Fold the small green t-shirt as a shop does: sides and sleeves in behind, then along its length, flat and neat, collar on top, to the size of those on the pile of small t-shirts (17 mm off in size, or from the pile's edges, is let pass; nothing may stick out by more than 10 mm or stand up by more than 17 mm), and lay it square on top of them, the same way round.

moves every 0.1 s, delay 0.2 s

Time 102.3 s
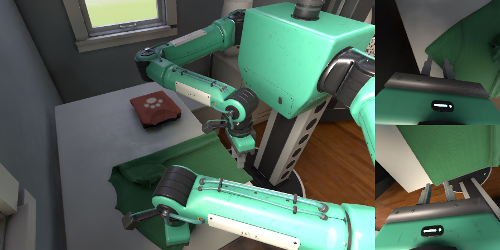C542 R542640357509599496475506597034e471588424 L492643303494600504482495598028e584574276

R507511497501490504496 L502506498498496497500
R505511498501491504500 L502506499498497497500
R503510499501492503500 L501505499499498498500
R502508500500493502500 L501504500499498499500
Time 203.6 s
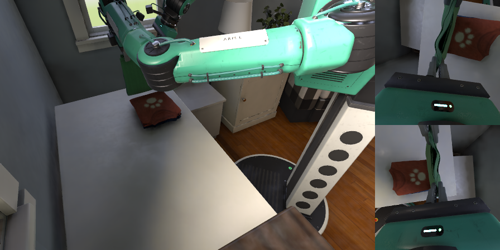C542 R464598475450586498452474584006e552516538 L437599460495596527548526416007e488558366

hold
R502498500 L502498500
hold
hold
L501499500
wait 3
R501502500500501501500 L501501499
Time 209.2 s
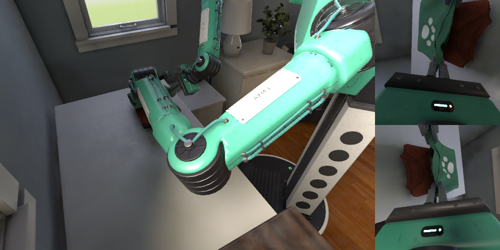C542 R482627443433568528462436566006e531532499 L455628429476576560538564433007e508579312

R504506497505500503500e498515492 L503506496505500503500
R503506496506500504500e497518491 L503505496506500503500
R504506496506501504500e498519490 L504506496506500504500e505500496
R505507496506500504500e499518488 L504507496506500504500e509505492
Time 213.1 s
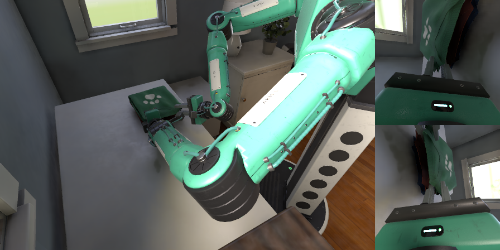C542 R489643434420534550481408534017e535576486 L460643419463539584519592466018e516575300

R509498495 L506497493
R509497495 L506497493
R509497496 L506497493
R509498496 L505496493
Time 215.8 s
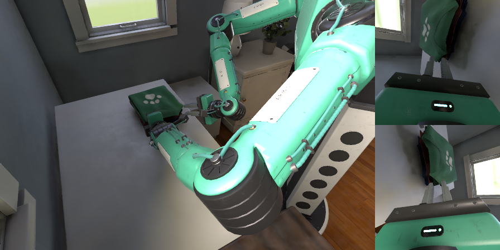C542 R498639429423540550479410539021e536578484 L464639409464544582521590461020e520568292

R498490506494502495500 L498488506494500497500e503511502
R498490507493503495503 L499490506493500496500e498505504
R497489507493503495500 L497488507492500496500
R496489508493503494500 L497489507492500496504
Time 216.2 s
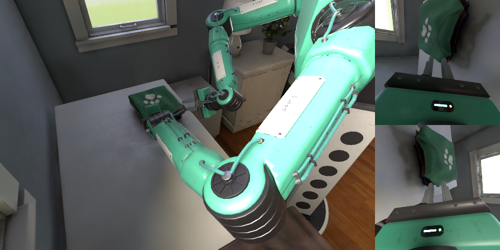C542 R497635431429551548473417549024e535575492 L463635412468555577526584452021e523574292

R497489508493502493500 L496489508491500496500
R496489509492502493503 L496489509491500495505
R495489510492503493500 L495489509491500495500
R494490510492503493500 L495489510491500495500
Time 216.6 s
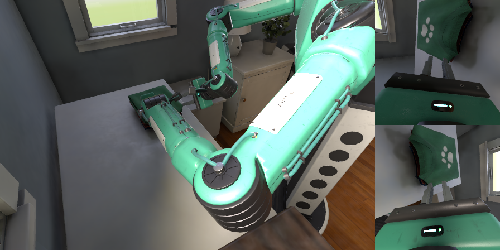C542 R495631434435562545468425557027e536573497 L461631415471565570531576443026e520573295

R494491511492503493500 L494490511490500495500
R493491513492502492503 L494491512490500495503
R493492514492502492500 L493492513490500495500
R492493514492502492500 L492493513490500495500
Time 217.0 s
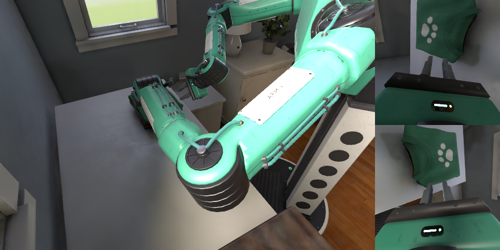C542 R491627439446575538462438569030e538571508 L458627420477578559537563432029e511572304

R492494514492502492500e505496518 L492494514490500495500
R492495514492502492500e505496517 L493495514490499495503
R491496514492502492500 L493496515490499495500
R491496515492502493503 L492496515490500496500
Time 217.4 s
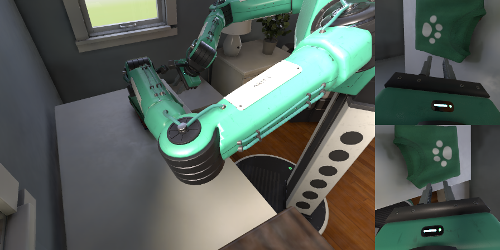C542 R488624445458585530457452577030e540570517 L454624425483587546542549424032e503570316

R492497516493501493500 L491496515490500496500
R492498515493501493500 L492497515491500496500
R491499515493501493500 L492499514492500496500
R492500514494501494500 L492499514492500496503
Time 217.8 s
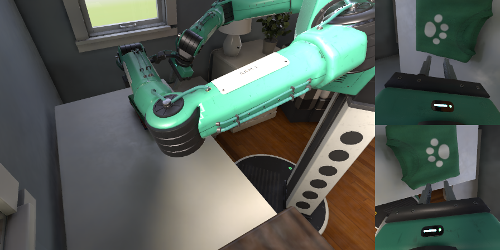C542 R483623452468593521455466582033e543570523 L449623432490594533545534418032e496568329

R492501514494501494500 L493500514492500496500
R492500513494501494503 L493500513493500497500
R493501513495500495500 L493501512494500497500
R494501513495500495500 L494501512494500497500
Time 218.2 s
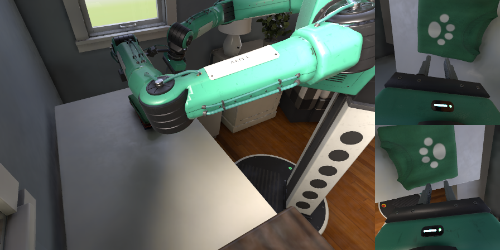C542 R480624457477596513453477585033e545571526 L446624437495597523547523415035e492567340

R494502512496500495500 L494501512494500497500
R494502511496500496500 L494502512495500498500
R494502510496501497500 L494502511495500498500
R495502510496501497500 L495502509495500498500
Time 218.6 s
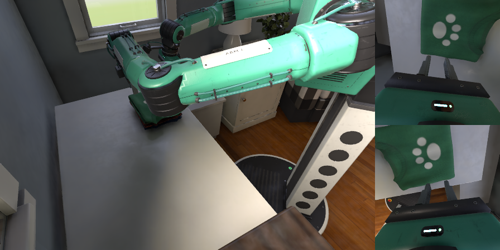C542 R476625463485599505452488587036e547571529 L442625443500599514548512413035e490565354

R496502509497500497500 L496501508496500498500
R496502508497500497503 L496501508497500498503
R496501507497500497500 L497501507497500499500
R497501507498500497500 L498501506497500499500
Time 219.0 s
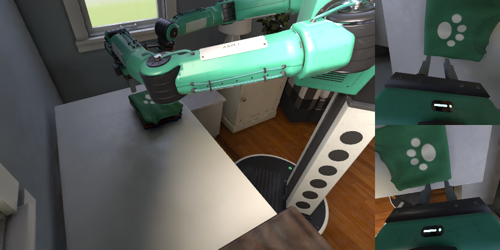C542 R474626466489599501452494588036e548572530 L440626446504600508548505413035e489565362

R498501506498500498500 L498501506497500499500
R498500504498500499500 L498500505498500499500
R499500503
hold
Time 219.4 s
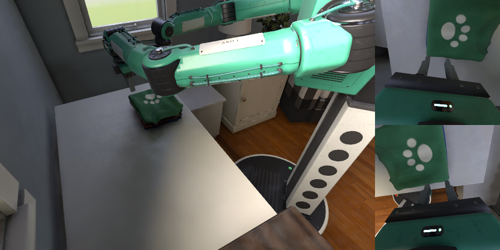C542 R472627469493600497452500588039e548573530 L439627449506600504548500412038e489564370

L501499499
hold
hold
hold
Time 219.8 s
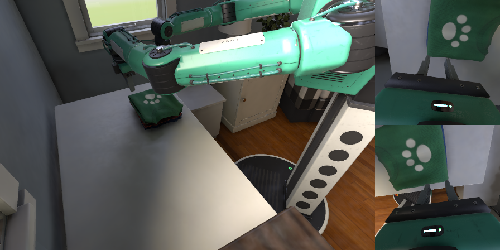C542 R472628470494600496452500588039e548573530 L438627449506600503548500412038e489564371

hold
L501499499
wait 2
L501499500
hold
R501500500 L501500500
R501502500 L501502500
R502504499 L501504499
R502505499e498500497 L501505499
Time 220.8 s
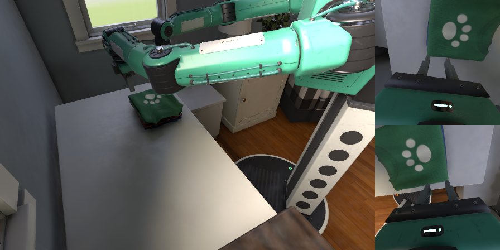C542 R472628470494600496452500588039e548573530 L438628449506600503548500412038e489564372

R501505500 L502505500
R501504500500500500500 L502504500
R501505500 L502504500
R501505500 L501505500
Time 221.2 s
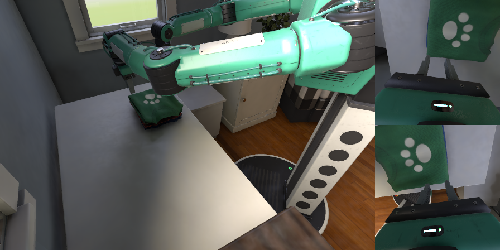C542 R472630470494600496452500588039e548573530 L438630449506600503548500412038e490565372

R502505500 L501505500
R502504500 L501504500
R501504500 L501504500
R501505500 L502504499
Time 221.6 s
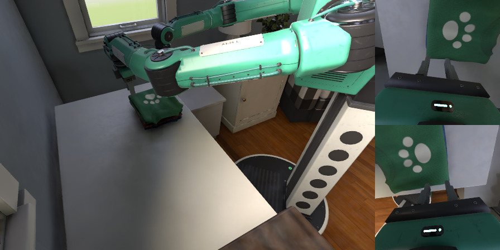C542 R472633469494600496452500588039e548575529 L438633449506600503548500412038e490567372

R501505500 L502504499
R501505500 L501505499
R501504500 L501505500
R501504500 L501505500
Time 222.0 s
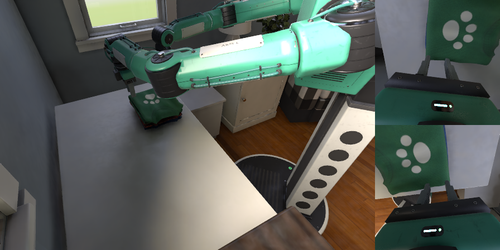C542 R472635469494600496452500588039e549576529 L438635449506600503548500412038e490568372

R501505500 L501504500e500499507
R502505500 L501504500
R502505500 L501504500
R501505500 L502505499
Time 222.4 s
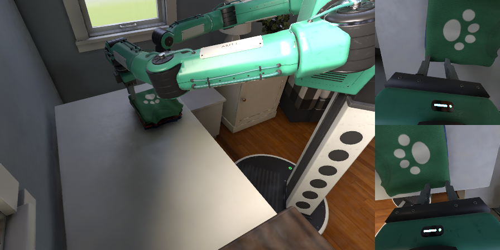C542 R472638469494600496452500588039e549577528 L438638449506600503548500412038e491568373

R501504499 L502504499
R501504499 L501504499
R501505500501500500497 L501505500
R501505500 L501505500
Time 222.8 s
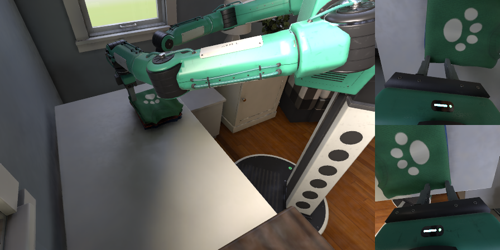C542 R472640469494600496452500588039e549578528 L438640449506600503548500412038e491569374

R501504500500500500500 L501504500
R501504500 L501504499
R501505500 L502505500
R501505500 L501505500
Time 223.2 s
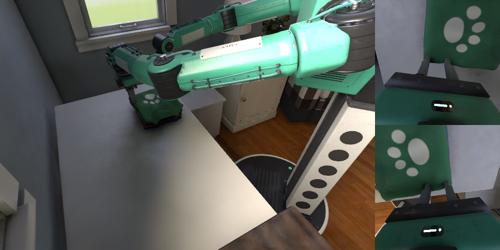C542 R472642469494600497452500588036e549579527 L438642449506600503548500412038e491570374

R502505500 L501505500
R502505500500500500503 L501505499
R501505500 L501504499
R501499500 L501499500
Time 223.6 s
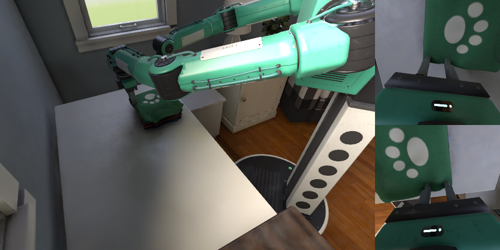C542 R472645469494600497452500588036e549580527 L438645449506600504548500412038e492571375

hold
hold
hold
hold
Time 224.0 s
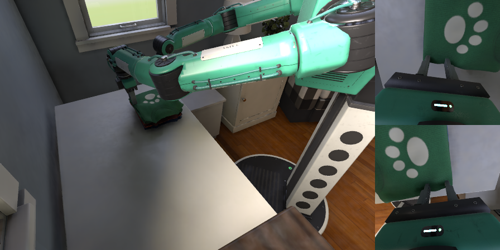C542 R472644469494600497452500588038e549580527 L438644449506600503548500412038e492571375

hold
R501495500 L501495500
R501490500 L501490500
R501487500 L501488499
R501487500 L502488499
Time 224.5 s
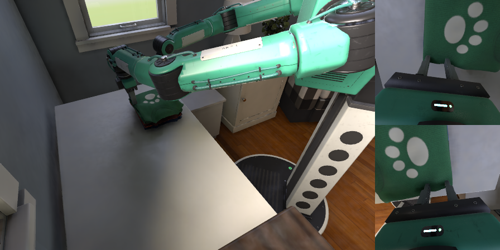C542 R472644469494600497452500588039e549580527 L438644449506600503548500412038e492571375

R501488500500500500497 L502488499
R502490499 L502489499
R504492496500500500503 L503491496
R506494493 L505493493
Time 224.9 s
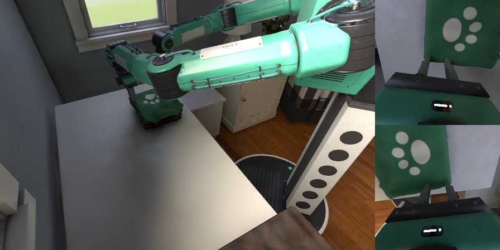C542 R472639469494600497452500588035e549578528 L438639449506600503548500412038e491569373

R507495489 L508495489
R509497486 L510497486
R511498484 L511499484
R512499484 L511499483
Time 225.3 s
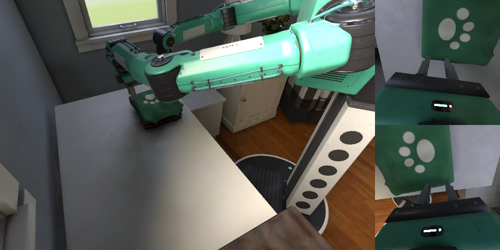C542 R474636466494600497452500588038e549578527 L440636445506600503548500412038e490568366

R512499483 L511499482
R512499483 L512499482499500499497
R512500483 L512500483499500499497
R511502485500500500497 L511501485e501499486
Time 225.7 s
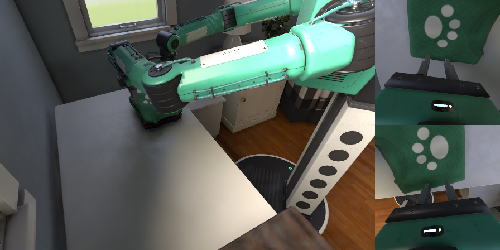C542 R478636459494600497452500588038e548579526 L444636439506600504548500412038e490569358

R509503487 L509503487
R508505489 L507504489
R506507493 L505507493
R503508496e500502498 L503508497
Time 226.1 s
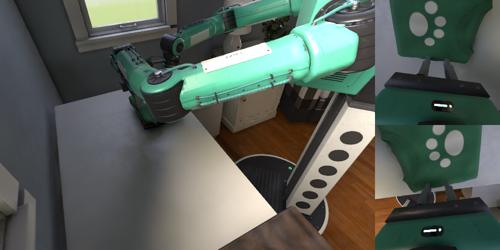C542 R483637452494600497452500588035e548581524 L448637432506600503548499412035e491569350

R501508499 L502508499
R501508501 L502507500
R502508501 L502507500
R501506501 L501506500
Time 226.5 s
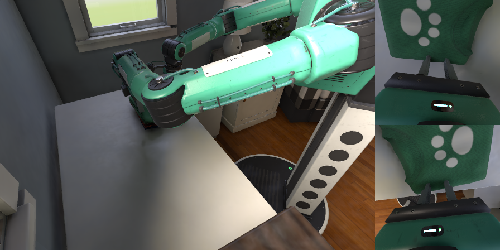C542 R484641450494600497452500588035e548582522 L449641430506600503548499412035e492571348

R501504500 L501504500
R501503500 L501503500
hold
R501499500 L501499500
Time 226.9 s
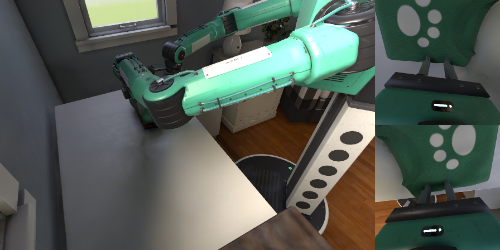C542 R484644450494600497452500588035e548583522 L449644430507600503548499412035e492572349

R501492500 L501492501
R501485500 L501485500
R501481501 L501482500
R502482500 L502482499
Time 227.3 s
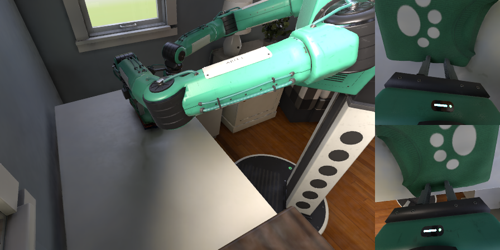C542 R484642450494600497452500588035e548582522 L449642430506600503548499412035e492571348

R503485498 L503484498
R504488496 L504487496
R505490494 L506491493
R506493492 L508494491
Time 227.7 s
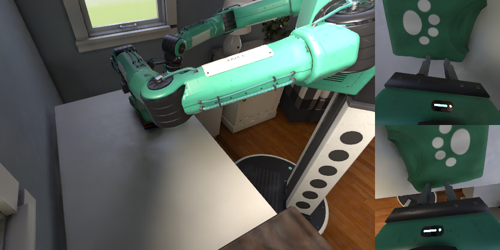C542 R484635450494600497452500588035e547580523 L450635429506600503548499412035e492568346

R506496490 L509496489e501496490
R507498489 L509498489
R507499490 L508499490
R506499492 L507499491
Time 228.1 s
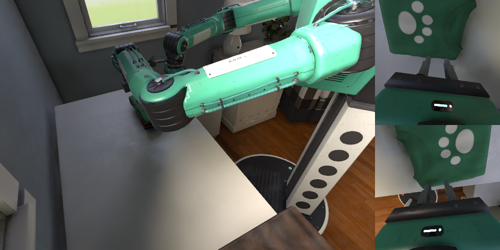C542 R486633446494600497452500588035e546580521 L452633425506600503548499412035e492567341

R505499495 L505499493
R504500496 L504499496
hold
hold
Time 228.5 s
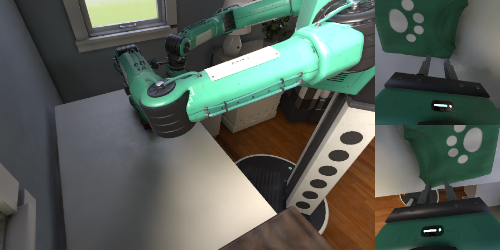C542 R488633442494600497452500588035e546580520 L455633421506600503548499412035e493567337

hold
R501501501 L502501500
R501503501 L502503500
R502505502 L502505501
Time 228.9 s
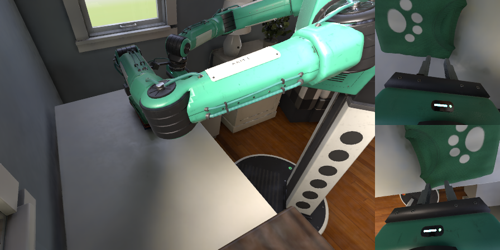C542 R488634442494600497452500588035e546581519 L455634421507600503548499412035e493567336

R502507502499500501500 L502506501
R502508502 L502507501
R502508502 L502508501
R501509502 L502509501
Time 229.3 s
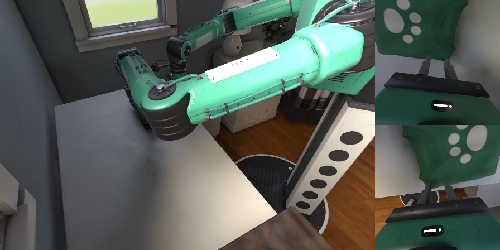C542 R489636442494600496452500588035e546582520 L455636421507600503548499412035e494568336

R501509502e501502500 L502509501501500501500
R502508502e501501501 L502508502
R502507502 L502506501
R502506502 L502505501
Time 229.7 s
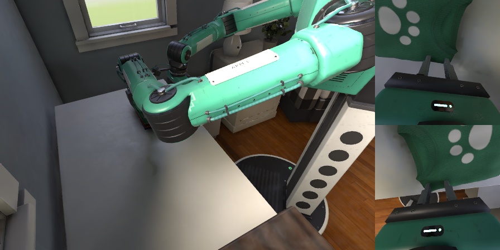C542 R489641443493600496452500588035e547583520 L456641421506600504548500412035e494571337

R501504501 L502504501
hold
R500500499 L501500500
R499499499 L500499499
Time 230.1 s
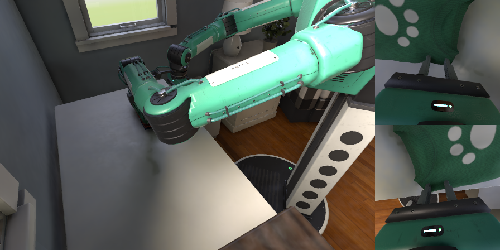C542 R489643444494600496452500588035e548584520 L456643421506600504548500412035e494572337

R499499499 L499499499
R499499499
R498499499 L500499500
L500499499
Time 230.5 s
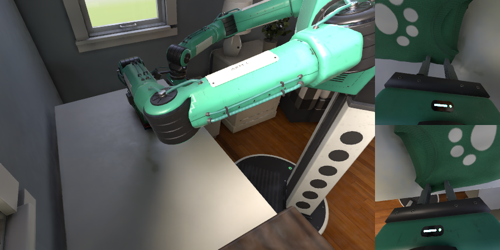C542 R488643443494600496452500588035e547584519 L455643421506600504548500412035e494572337

R499499500 L500499499
R500500500 L500500500
R501501500
L501501501
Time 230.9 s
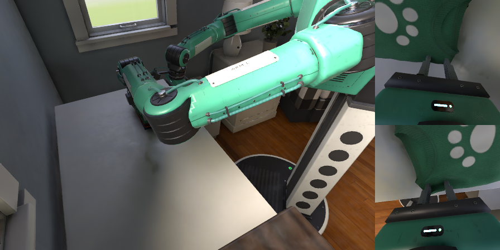C542 R487643443494600496452500588035e547584518 L455643420506600504548500412035e494572337

R501501500 L501501501
L501501500
R501499501 L501498500
R501491501 L501491500
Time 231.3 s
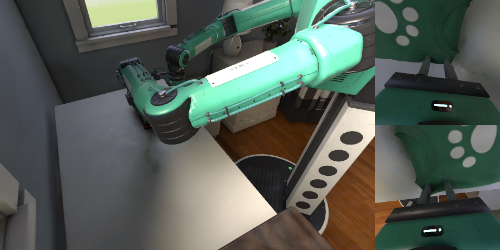C542 R487644442494600496452500588035e547585518 L455644421506600504548500412035e495572337

R501483500 L501483501
R502480500 L502480501
R502481501 L501481501
R499483503 L500483502
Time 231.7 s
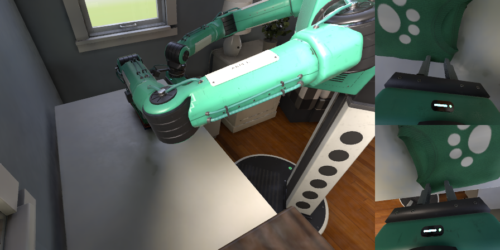C542 R487640442493600496452500588035e547583519 L455640421506600504548500412035e494571337

R498485505 L500485505
R496488507 L499488509e495493511
R494490509 L497490512
R492493512 L496493515
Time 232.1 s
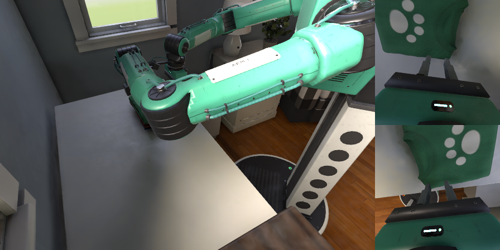C542 R486633444493600496452500588035e546580520 L454633422506600504548500412035e493568337

R492496513 L496496517
R491498513 L495497518
R491499513 L495498517
R492499512 L496499516
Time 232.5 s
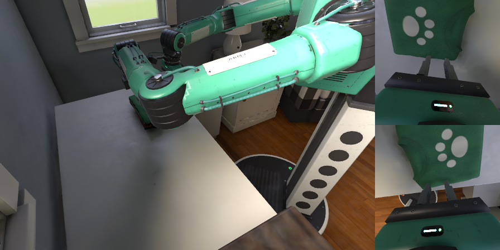C542 R482631449494600496452500588035e546578522 L452631429506600504548500412035e492566343

R494499510 L497499514
R496499507 L498499510
R497499505 L499499506
hold
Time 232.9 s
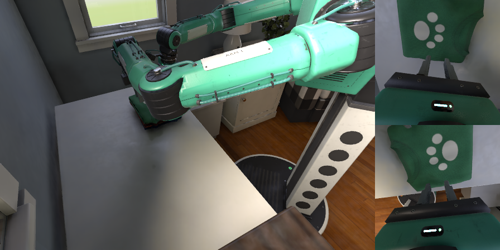C542 R478631454494600496452500588035e546577523 L450631435506600503548500412035e490567351

hold
hold
hold
R506499499 L501499505
R510499498500500499500e500498502 L501499510
